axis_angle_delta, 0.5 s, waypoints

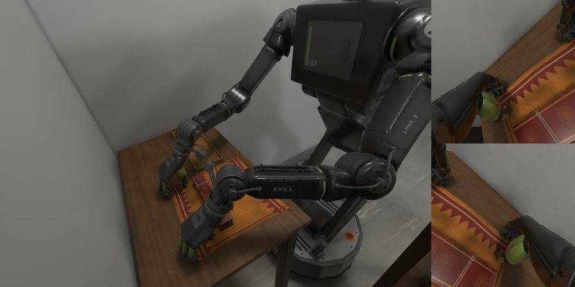R 626 -103 15, 0 0 -100, 100 8 0, 36, tips 15 21 124, 21 72 125, 4 72 125, -12 73 122, -27 75 109. L 629 112 15, 0 0 -100, -100 9 0, 36, tips 15 -21 124, 21 -71 125, 4 -72 125, -12 -73 122, -28 -75 109. Base. Camera 655 413 549, -29 -75 -60, -88 46 -14

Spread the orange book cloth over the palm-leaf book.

right position: -0.5 -0.1 -0.4; rotation: -0.43 0.90 0.01 1.2; gripper: 2.1; thumb: 0.0 0.8 0.0; index: 0.0 -0.7 0.0; middle: 0.0 -0.8 0.0; ring: 0.0 -1.0 0.0; little: 0.0 -0.8 0.0
left position: -0.5 0.0 -0.5; rotation: 0.25 0.97 -0.02 1.0; gripper: 2.1; thumb: 0.0 -0.8 0.0; index: 0.0 0.8 0.0; middle: 0.0 0.8 0.0; ring: 0.0 0.9 0.0; little: 0.0 0.9 0.0
base: 0.0 0.0 0.0
